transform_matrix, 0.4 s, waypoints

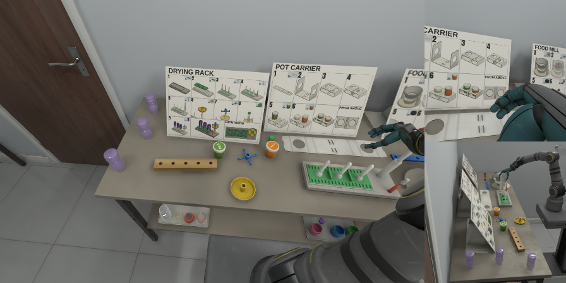R 449 -289 222, 30 45 -84, 84 -55 1, 49, tips 12 8 104, 18 70 105, 4 70 105. Base. Head 5 50. Camera 16 165 679, 64 6 -77, 9 -100 0
matrix: 0.458 0.838 0.299 0.449 0.708 -0.546 0.448 -0.289 0.538 0.007 -0.843 0.222; gripper: 0.049; thumb: 0.012 0.008 0.104; index: 0.018 0.070 0.105; middle: 0.004 0.070 0.105
base: 0.000 0.000 0.000
head: 0.087 0.873

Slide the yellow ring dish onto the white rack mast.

matrix: 0.083 0.996 0.046 0.440 0.861 -0.094 0.499 -0.115 0.501 -0.002 -0.865 0.191; gripper: 0.050; thumb: 0.013 0.008 0.104; index: 0.017 0.070 0.105
head: 0.087 0.874
